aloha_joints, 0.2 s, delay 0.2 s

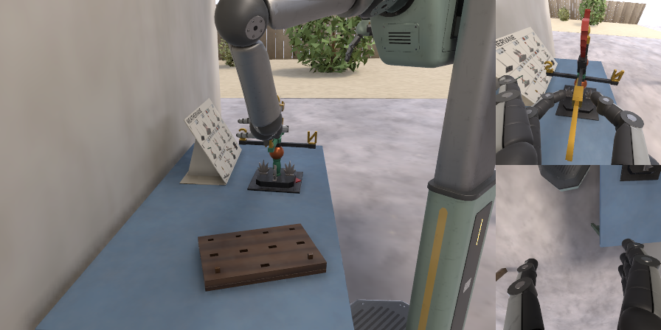R joints 134 61 -130 114 -82 17 97, 460 -371 453, 0 0 -100, 76 65 0, 126, tips 0 -75 145, 23 74 147, 0 74 147, -23 74 147. L joints 53 81 -122 118 34 13 139, 413 229 274, 64 -70 -31, -74 -67 -1, 38, tips 0 29 145, 23 -95 135, 0 -27 146, -23 -99 132. Torso joints 899. Base. Camera -438 1051 609, 71 -60 -36, -65 -76 -2
[0.930, 1.411, -2.130, 2.065, 0.590, 0.229, 2.430, 0.30, 0.000, 0.029, 0.145, 0.023, -0.095, 0.135, 0.000, -0.027, 0.146, -0.023, -0.099, 0.132, 2.333, 1.072, -2.263, 1.995, -1.433, 0.305, 1.690, 1.00, 0.000, -0.075, 0.145, 0.023, 0.074, 0.147, 0.000, 0.074, 0.147, -0.023, 0.074, 0.147, 0.899, 0.000, 0.000, 0.000]

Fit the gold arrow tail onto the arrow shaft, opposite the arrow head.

[1.068, 1.669, -1.995, 2.259, 0.186, 0.203, 2.445, 0.30, 0.000, 0.029, 0.145, 0.023, -0.101, 0.130, 0.000, -0.027, 0.146, -0.023, -0.103, 0.128, 2.332, 1.072, -2.264, 1.993, -1.433, 0.305, 1.690, 1.00, 0.000, -0.075, 0.145, 0.023, 0.074, 0.147, 0.000, 0.074, 0.147, -0.023, 0.074, 0.147, 0.899, 0.000, 0.000, 0.000]
